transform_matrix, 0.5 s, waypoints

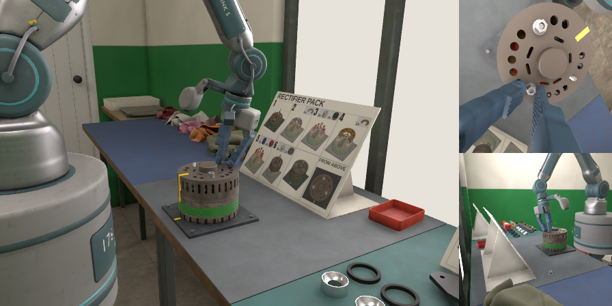R 405 246 133, -21 14 -97, -81 53 26, 17. Camera 328 -632 399, 10 96 -27, 99 -11 0
matrix: -0.552 -0.806 -0.214 0.405 -0.834 0.533 0.142 0.246 0.000 0.257 -0.966 0.133; gripper: 0.017

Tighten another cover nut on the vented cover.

matrix: -0.011 -0.965 -0.260 0.400 -1.000 0.011 0.003 0.243 -0.001 0.261 -0.965 0.133
